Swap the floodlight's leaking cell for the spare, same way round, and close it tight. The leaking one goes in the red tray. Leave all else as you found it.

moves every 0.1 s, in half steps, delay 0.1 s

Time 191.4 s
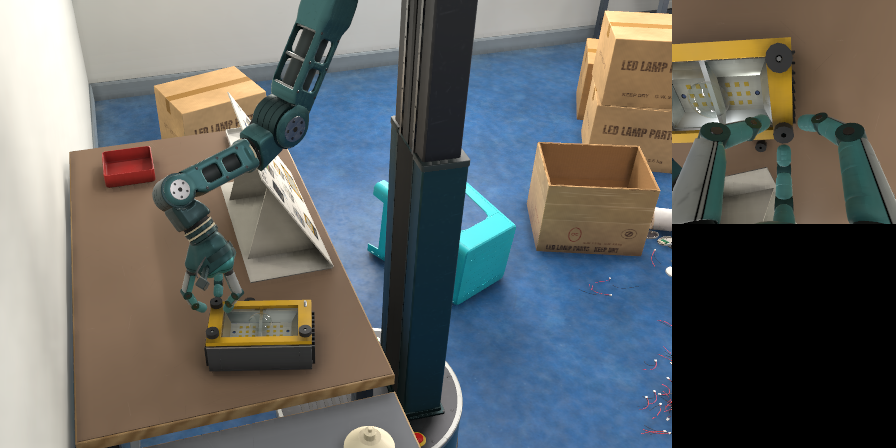C536 R438757536500600500414500551038t500473653i524514652m476514653e470686589

Rt500506500i496498500m505497500
Rt500506500i496498500m505497500
Rt500506500i496498500m505497500
Rt500501500i496497500m505497500
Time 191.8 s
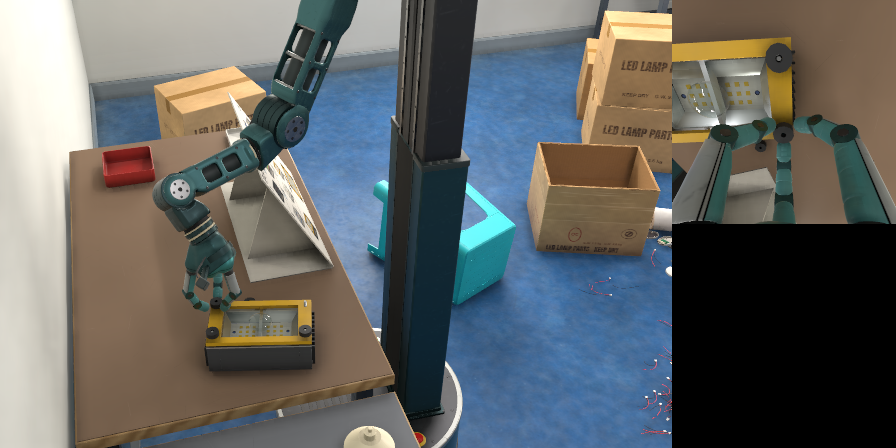C536 R438757536500600500414500551025t500480653i519511652m482510653e470686589

Rt500500499i496497500m501499499
R499500502500498500500i495497500
R500500500500484500500t500509497i493496497m509495496
R500500500500464500500t500515494i486492492m517490491
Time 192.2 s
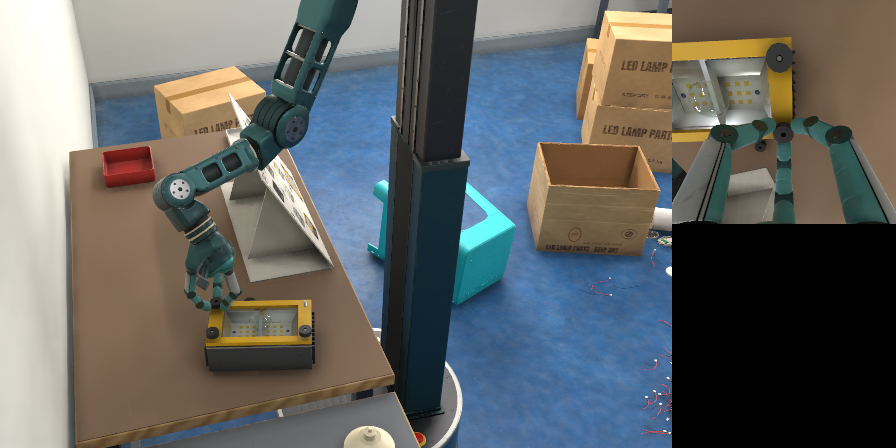C536 R438757536500600500413500550022t500480653i516509653m483510653e469686589

R500500500500434500500t500517492i484490489m519489489
R500498500500408500500t500515493
R498498499500392500500t500516492i483490489m519489489
R498498499500388500500t500518491i481489488m521487487
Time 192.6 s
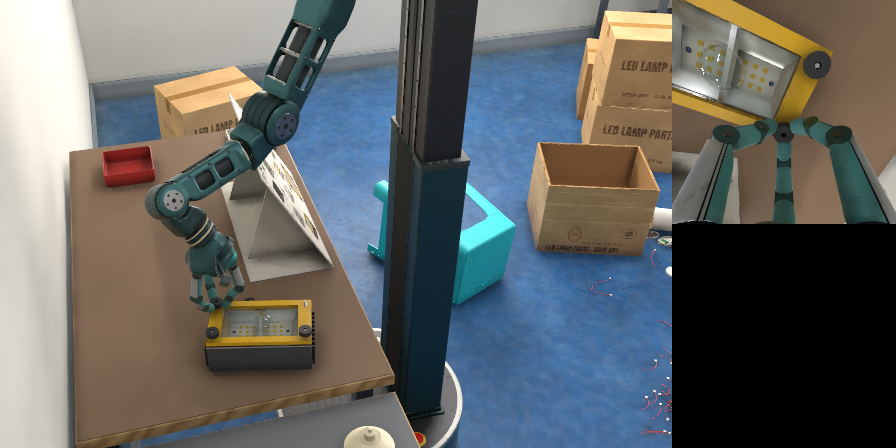C536 R438758536500600500400500500018t500482653i515509652m485509652e465681583

R498498499500388500500t500520490i479488486m523486486
R498498499502388501500t500521489i478487485m524486484
R498498499502390501500m524486485
R498498499502390501500
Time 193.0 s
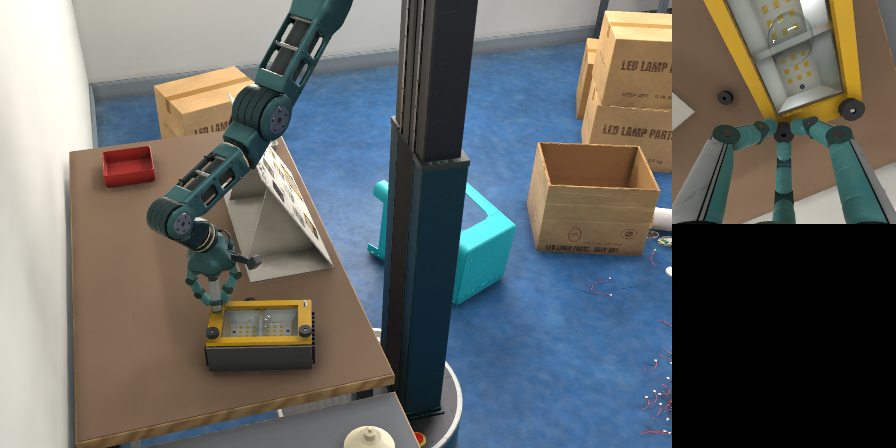C536 R438757536500600500431500427018t500482652i515509652m485509652e462672571

R498498499500388500500
R498498499500388500500
R498498499499388502500
R500500500499388502500
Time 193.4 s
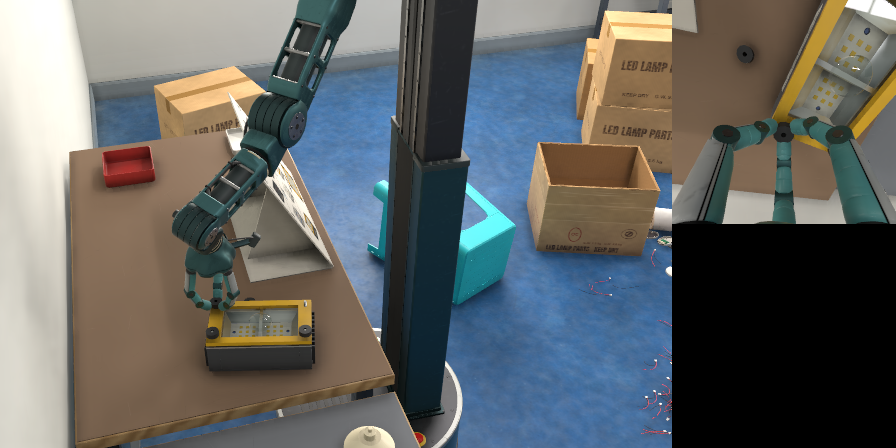C536 R438757536501600500505500400018t500482652i515509652m485509652e470676570

R500500500500388503500
R500500500500390503500
R500500500500390500500
R500500500500388500500
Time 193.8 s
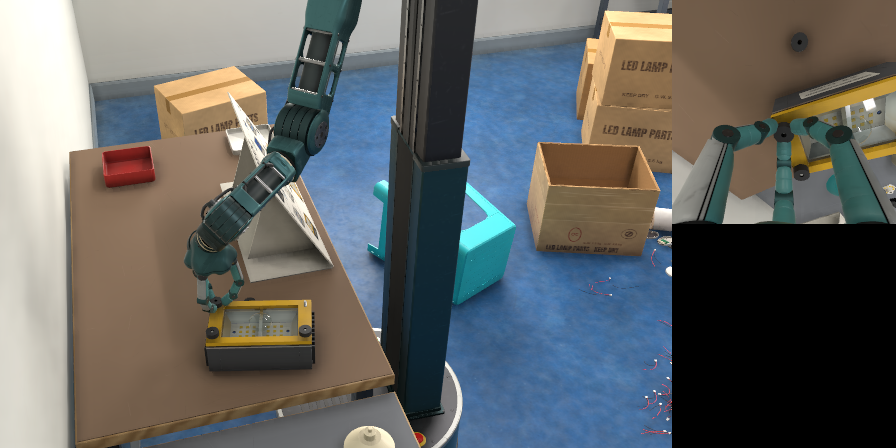C536 R438757536500600500575500434018t500483652i515509652m485509652e480686580

R500502500499388502500
R500502500499388502500
R500500500499390502500
R500500500500390500500
